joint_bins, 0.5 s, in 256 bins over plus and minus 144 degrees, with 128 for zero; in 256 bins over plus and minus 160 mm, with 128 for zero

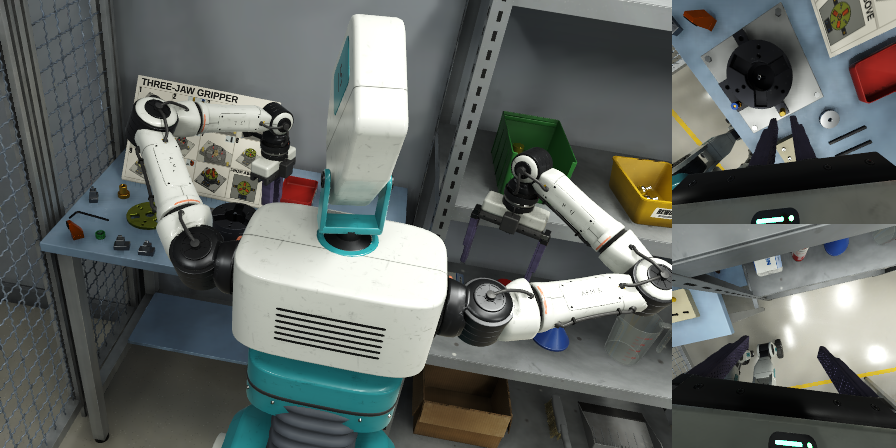R joints 107 72 -83 121 -73 107 -109, 349 -320 182, 0 0 -100, -34 -94 0, 128. L joints 117 38 -119 91 -69 79 -64, 503 217 107, 0 -1 -100, 94 -33 1, 24. Torso joints 345. Base. Camera -704 -26 969, 81 5 -58, 15 -98 12

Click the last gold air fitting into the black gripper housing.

128 128 128 128 128 128 128 255 124 116 133 124 128 127 108 69 127 128 128 128
